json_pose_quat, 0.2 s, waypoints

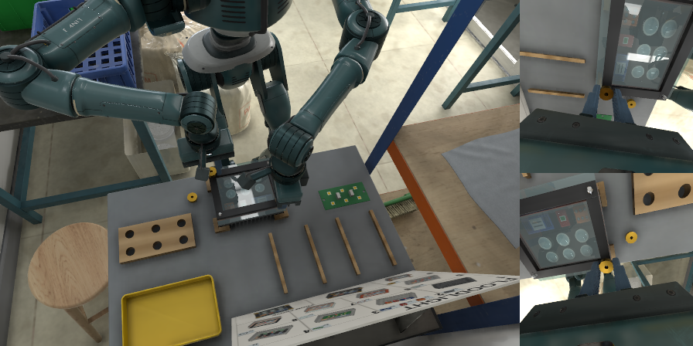R 368 -238 79, 0 0 -100, -18 -98 0, 23. L 504 -123 79, 0 -1 -100, -95 32 0, 23. Base. Camera 759 -321 738, -44 24 -86, 44 90 3
{"right": {"position": [0.368, -0.238, 0.079], "rotation": [0.002, -0.996, 0.089, 0.002], "gripper": 0.023}, "left": {"position": [0.504, -0.123, 0.079], "rotation": [0.001, 0.584, -0.811, 0.003], "gripper": 0.023}, "base": [0.000, 0.000, 0.000]}

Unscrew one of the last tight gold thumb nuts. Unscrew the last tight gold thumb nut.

{"right": {"rotation": [0.004, -0.989, -0.146, 0.001], "gripper": 0.000}, "left": {"rotation": [0.003, 0.775, -0.632, -0.001], "gripper": 0.000}}
